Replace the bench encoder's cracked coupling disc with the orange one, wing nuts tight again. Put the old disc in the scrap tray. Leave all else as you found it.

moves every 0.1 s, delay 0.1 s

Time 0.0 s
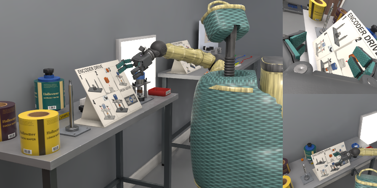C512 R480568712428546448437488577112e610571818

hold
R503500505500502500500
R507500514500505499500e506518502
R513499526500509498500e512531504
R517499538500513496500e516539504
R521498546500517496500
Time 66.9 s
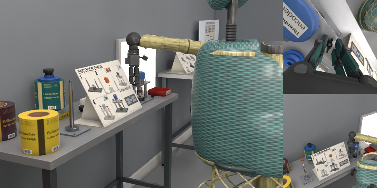C512 R488591790500600500510500400025e603552821

R500486499500541500500
R500487498500550500500
R501494499500551499500
R500499500500551499500
R500501500500552500500e499503500
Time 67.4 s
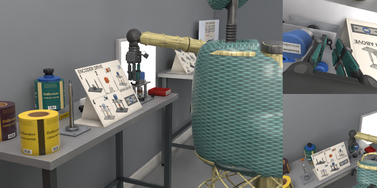C512 R488587790500600500426500433025e603550820

R500500499500552500500
R500500499499551500500
R500499499499551500500
R500499499500552499500
R500499499500552499500
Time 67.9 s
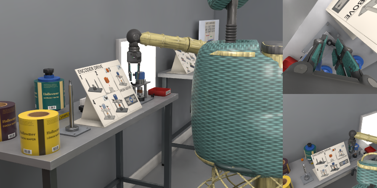C512 R488587789500600500403500524025e603550820

R500500499500551500500
R500500499500551500500
R500499500500548500500
R500500499500537500500
R500503499500524500500
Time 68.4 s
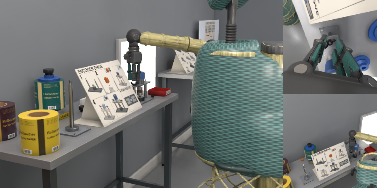C512 R488587789500600500452500588025e603549820

R500510499500512500500
R500513499500503500475
R500508499500500500500
hold
hold
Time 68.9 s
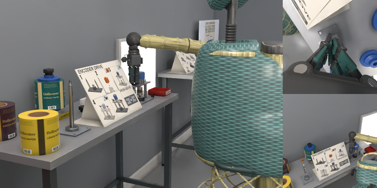C512 R488591790500600500458500591003e603550820

hold
hold
R501499499500478500500
R501499499500457500500
R501499499500449500500e501505501
R501499499500448500500
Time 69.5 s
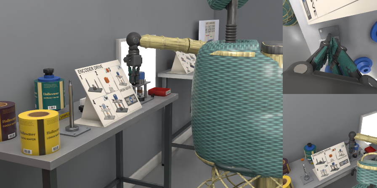C512 R488591790500600500425500566003e603551821

R500499499500448500500
R500499499500448500500
R500499499500449501500
R500499499500449501500
R500499499501449500500
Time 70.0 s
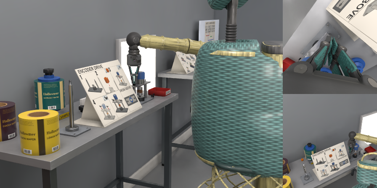C512 R489591789500600500403500475003e604552821

R500499499501448500500
R499499499501448501500
R499499499500449501500
R499499499501449501500
R499499499501452501500
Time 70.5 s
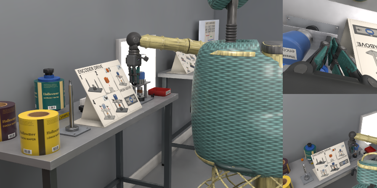C512 R489591790501600500475500403003e603551821

R499499499500462501500
R499499498500475501516
R499499498500488501500
hold
hold
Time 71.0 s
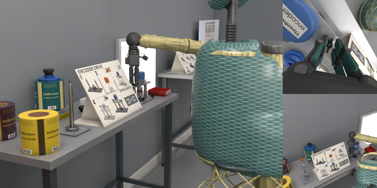C512 R488591789500600500516500401022e603551821

R500498500500507500503
R500491499500526500500
R500485499500543500500e498500500
R500488499500550500500
R500496499500552500500
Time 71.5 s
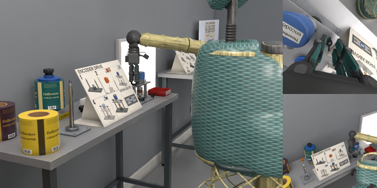C512 R489587789500600500462500408025e603551821

R500499499500552500500
R500500499499551499500
R500500499499551499500
R500500500500552500500
R500499500500552500500
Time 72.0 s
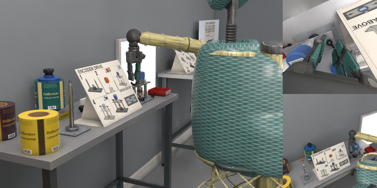C512 R488587789500600500404500470025e603550820

R500499499500551500500
R500500499500551500500
R500500499500551500500
R500499499499551499500
R500499499499546499500
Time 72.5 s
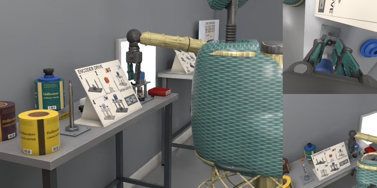C512 R488587789500600500422500562025e603549820

R500501499500535500500
R500505499500522500500
R500510499500510500500
R500512500500502500475
hold
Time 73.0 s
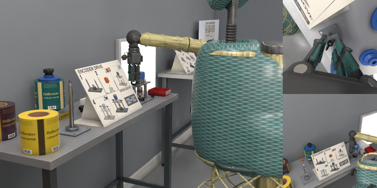C512 R488591789500600500458500591019e604550820

hold
hold
hold
hold
R501499498500479500500
R501499498501457500500e500505501
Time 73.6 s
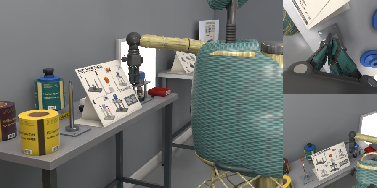C512 R488591790500600500454500589003e604550820

R501499499501449500500
R500499499500448500500
R500499499500448500500
R500499499500448500500
R500499499500448500500
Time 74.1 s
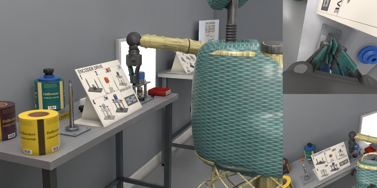C512 R489591789500600500400500504003e603551821

R500499499501448501500
R500499499501449501500
R500499499501449500500
R499499499501448500500
R499499499500448501500
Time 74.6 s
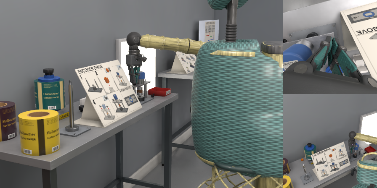C512 R489591790501600500440501420003e603551821

R499499499500449501500
R499499499501452501500
R499499499501463501500
R499499498500476501516
R499499498500488501500
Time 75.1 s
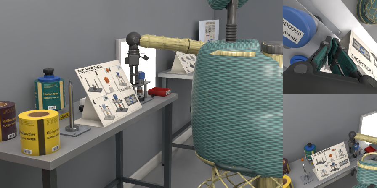C512 R489591790501600500512500401006e603551821

R499499499500496501500
R500500499
R501498499500507500503
R500491499500526500500
R500485499500543500500
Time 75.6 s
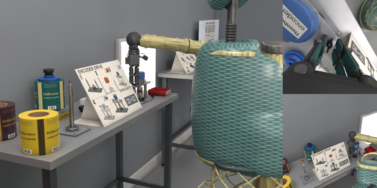C512 R488589789500600500498500400025e603551820

R500488499500551500500e499500500
R500496500500552500500
R500501500499551499500
R500499499499551500500
R500499499500552500500
